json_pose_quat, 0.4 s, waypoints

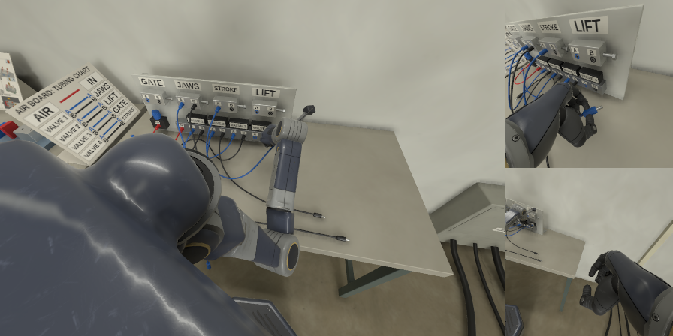R 381 -474 1271, 1 45 -90, 82 51 26, 10, tips 17 29 106, 18 64 108, 6 44 74, -10 40 66, -21 39 59. L 520 419 995, 41 1 -91, 1 -100 0, 2, tips 18 -34 106, 18 -58 108, 7 -46 62, -10 -43 56, -22 -42 50. Base. Head 50 50. Camera 83 57 1515, 41 49 -77, 77 -64 0
{"right": {"position": [0.381, -0.474, 1.271], "rotation": [0.103, -0.451, -0.863, -0.205], "gripper": 0.010, "thumb": [0.017, 0.029, 0.106], "index": [0.018, 0.064, 0.108], "middle": [0.006, 0.044, 0.074], "ring": [-0.010, 0.040, 0.066], "little": [-0.021, 0.039, 0.059]}, "left": {"position": [0.520, 0.419, 0.995], "rotation": [0.002, -0.978, -0.004, -0.210], "gripper": 0.002, "thumb": [0.018, -0.034, 0.106], "index": [0.018, -0.058, 0.108], "middle": [0.007, -0.046, 0.062], "ring": [-0.010, -0.043, 0.056], "little": [-0.022, -0.042, 0.050]}, "base": [0.000, 0.000, 0.000], "head": [0.872, 0.872]}

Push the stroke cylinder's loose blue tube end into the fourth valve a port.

{"right": {"position": [0.381, -0.475, 1.271], "gripper": 0.009, "thumb": [0.017, 0.030, 0.106], "little": [-0.022, 0.040, 0.059]}, "left": {"position": [0.494, 0.473, 0.983], "rotation": [0.035, -0.962, -0.152, -0.223], "gripper": 0.000, "thumb": [0.019, -0.044, 0.101], "index": [0.020, -0.048, 0.103], "middle": [0.007, -0.045, 0.062]}, "base": [0.000, 0.000, -0.001], "head": [0.870, 0.872]}
